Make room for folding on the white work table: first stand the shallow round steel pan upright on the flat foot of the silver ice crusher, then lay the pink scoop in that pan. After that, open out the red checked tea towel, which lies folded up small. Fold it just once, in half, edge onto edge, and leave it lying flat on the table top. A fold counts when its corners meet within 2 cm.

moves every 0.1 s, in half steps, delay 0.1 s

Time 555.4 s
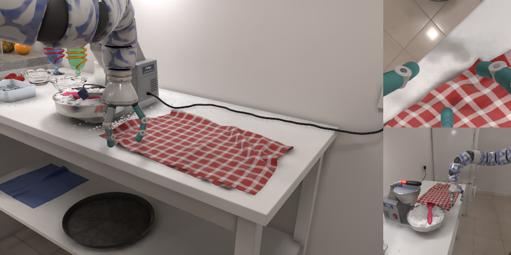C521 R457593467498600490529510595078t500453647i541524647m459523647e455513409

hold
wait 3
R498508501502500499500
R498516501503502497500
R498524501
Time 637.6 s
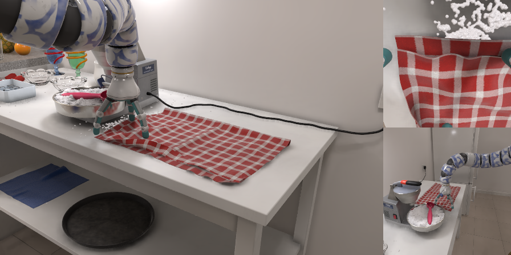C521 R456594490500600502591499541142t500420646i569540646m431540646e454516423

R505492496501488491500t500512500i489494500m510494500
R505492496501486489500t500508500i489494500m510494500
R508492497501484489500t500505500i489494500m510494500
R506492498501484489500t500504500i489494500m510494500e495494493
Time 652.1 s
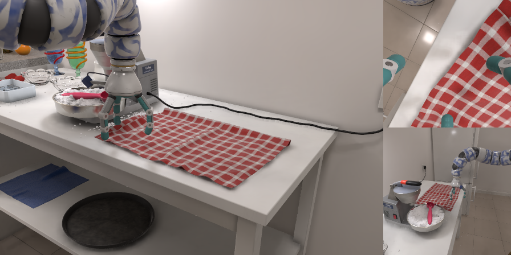C521 R456583468499600499556502583112t500436647i555532647m445532647e454510403

R443478556e497490547
R454482544e503484539
R471488527e506486523
hold
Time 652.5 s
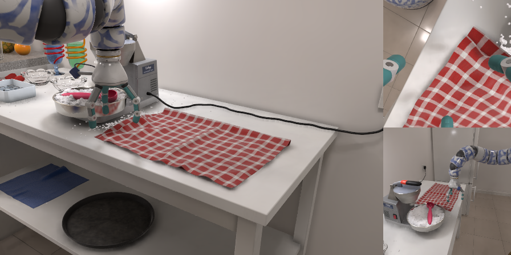C521 R449581475500600499556500583112t500436647i555532647m445532647e454508411

hold
hold
hold
hold
hold
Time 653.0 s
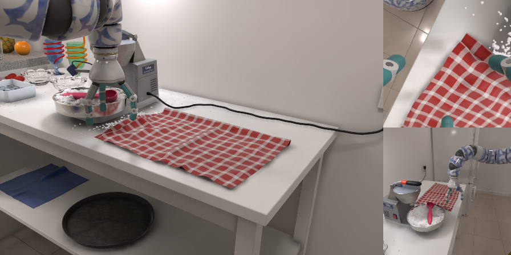C521 R448580476500600500556500583112t500436647i555532647m445532647e454508411

hold
hold
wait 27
R480506509
R464512519
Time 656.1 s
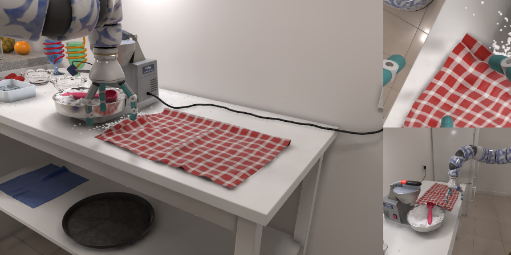C521 R448580476500600500556500583112t500436647i555532647m445532647e454508411

R452516525
R453516525
R466510518
hold
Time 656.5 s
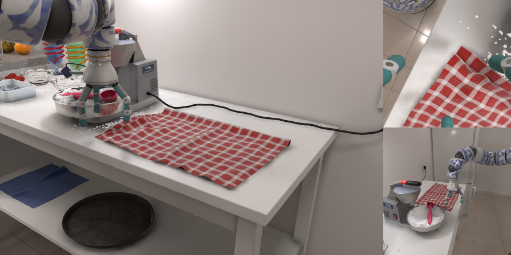C521 R441583480500600499556501583112t500436647i555532647m445532647e450511416

hold
hold
hold
hold
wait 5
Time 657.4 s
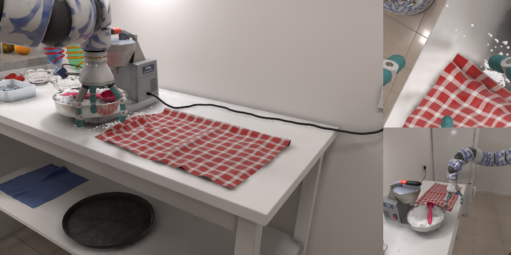C521 R440583481500600500556501583112t500436647i555532647m445532647e450512416

hold
hold
hold
hold
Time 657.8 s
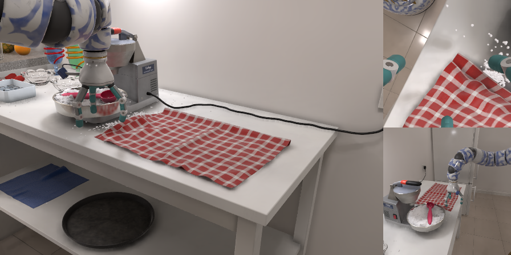C521 R440583481500600500556501583112t500436647i555532647m445532647e450512416

R496502499500504500500t500510500i494496500m506497500
R494506500499508503500t500515500i490494500m510494500
R493508498497512503500t500512500i490494500m510494500e504500505
R493508498495512504500i489494500m510494500e507496508
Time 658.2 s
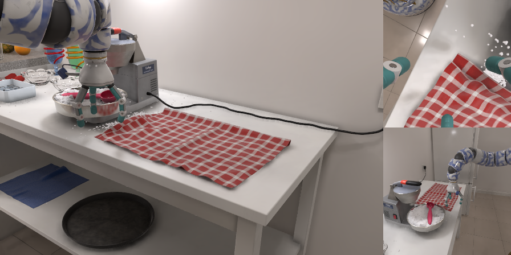C521 R440584481499600499558501582094t500447647i548528647m451528647e450512416

R493508498495512504500i489494500m510494500e511488509
R493508498497512503500t500502500i490494500m510494500e510492509
R493508498497514503500t500505500i490494500m510494500e506496506
R493508498496514501500t500511500i490494500m511494500
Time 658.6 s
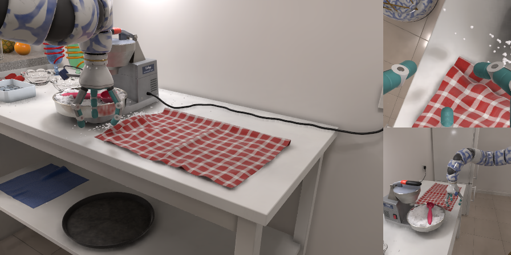C521 R439586480497600497563505577073t500451647i536521647m463521647e451511418

R493508498495512504500t500512500i489494500m511494500
R493508498495512504500t500512500i495498500m505497500
R493508498495512504500t500513500i495497500m505497500
R493510498497512503500t500505499i494496498m507496498
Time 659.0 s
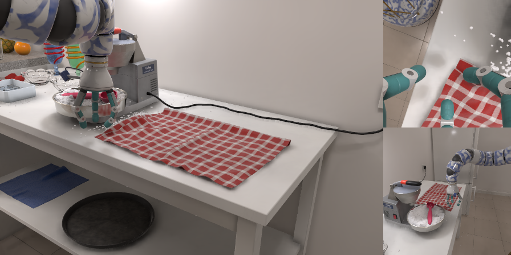C521 R438587480494600495569508572048t500466647i526515647m473515647e451513419

R496514499496510501500t500514495i480488491m521488491
R496518499498508501500t500506498i494497498m506496498
R496522499t500512496i489494495m510494495
R496524499t500495503i510506505m489506505
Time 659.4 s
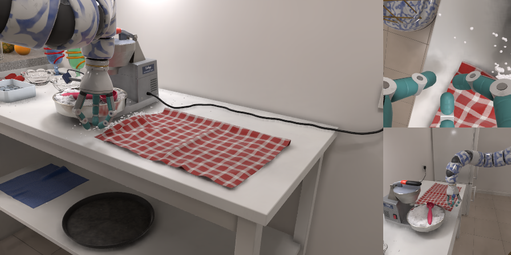C521 R437590480493599493573510568019t500479644i513508642m487508642e450515420

R497526499t500494503m490506504
R497524499
R497518499
hold
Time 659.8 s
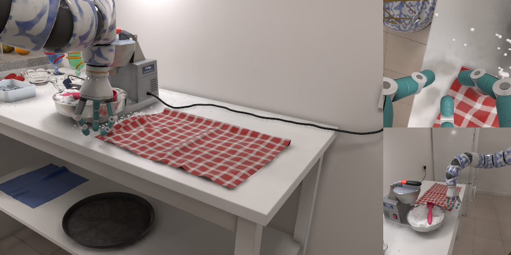C521 R437594480492599493573510568036t500473647i522513647m478513646e449517420

hold
hold
hold
R498504501
R498506501
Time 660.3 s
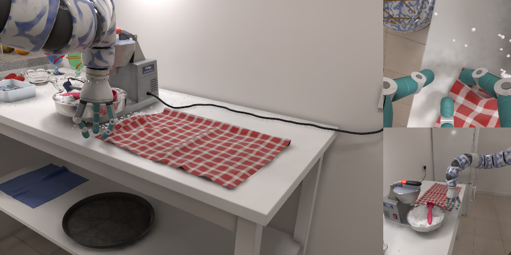C521 R437595480493599493573510568038t500473647i523513647m477513646e449517420

R498510501
R497510499498500501500
R497510499
R500510500
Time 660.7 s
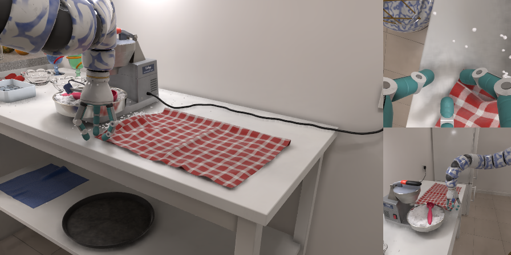C521 R437597480492599492573511568038t500473647i523513647m477513646e449518420

hold
hold
Ri501501500
hold
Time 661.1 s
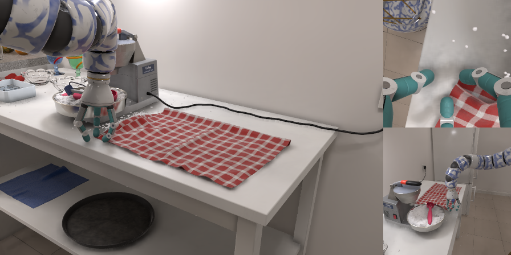C521 R438598480492599492573511568037t500473647i523513646m477513646e449518420

hold
R497500503501502502500t500505500i496499501m503498501
R496500506499506503500
R494500506497508503500i496498500m504498500e506496513
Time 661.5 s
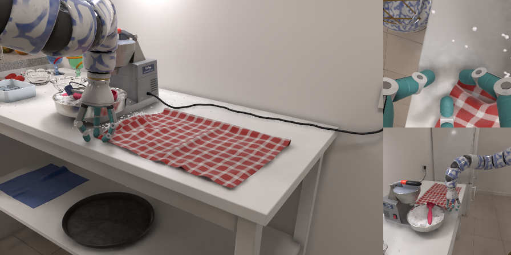C521 R437598480491599492574512566030t500477647i520512647m479511647e449519420

R494502506497508503500t500506498i493496497m508496497e512492515
R496502506t500501500i499500500m501500500
hold
Rt500498501
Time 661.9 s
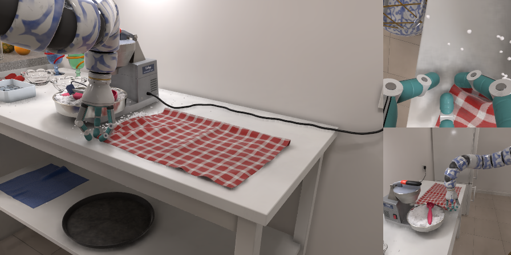C521 R437598481490599491575513564024t500480646i517510646m483509646e450517422

Ri503501501
Rt500499500i503501501m498502502
Rm498503502
Ri503502501
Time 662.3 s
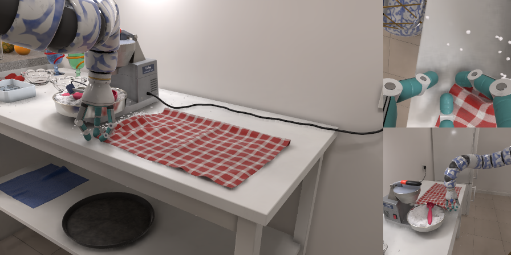C521 R437598481490599492576513564026t500478647i518510646m482510646e450517422

hold
Rm497503501
R498496501i502501501
R498492501m497504501
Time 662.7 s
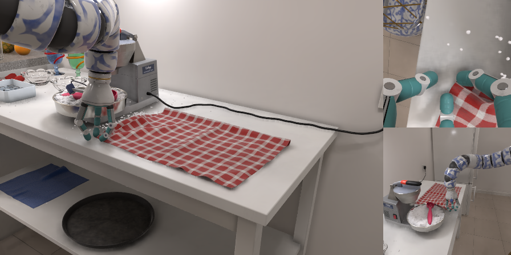C521 R437598481490599492576513564028t500478647i519511646m481511646e450517422

R498484501i501501501
R496476501i499500500m499501501
R497466499503496497500m501498500
R501458497506492494500
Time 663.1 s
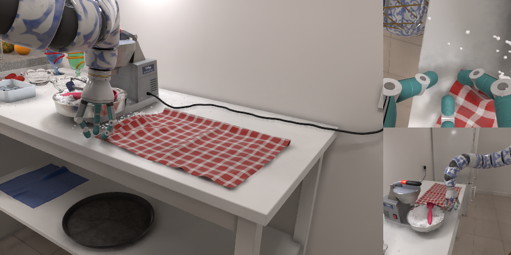C521 R437595481490599492575513564030t500478647i520512647m479513648e451516422

R505450496509486490500
R511448494511484488500m501499499
R511450494511482488500
R507456495509484490500
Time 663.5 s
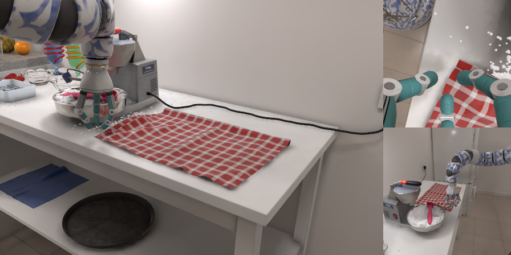C521 R439585481497600498569503572028t500478647i520511647m481511646e452511418

R507470495506488494500e500488481
Re498496488
hold
hold
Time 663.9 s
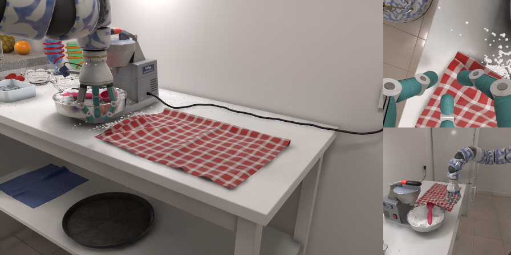C521 R440583480499600500567501575028t500478647i520511647m481511646e452509416

hold
hold
hold
hold
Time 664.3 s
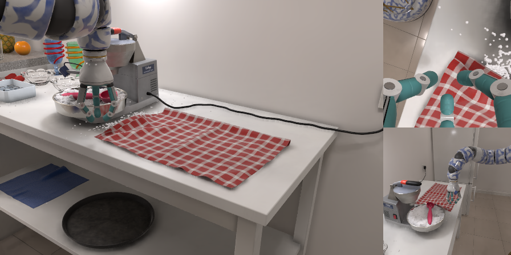C521 R440583480499600500567501575028t500478647i520511647m481511646e452509416

hold
hold
hold
hold
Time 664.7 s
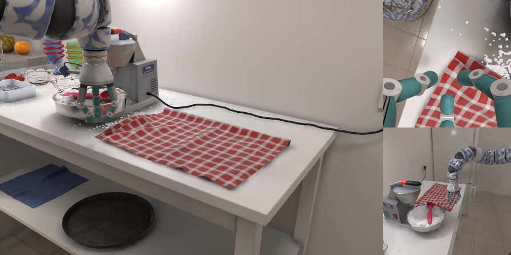C521 R440583480499600500567501575028t500478647i520511647m481511646e452509416

hold
hold
hold
hold
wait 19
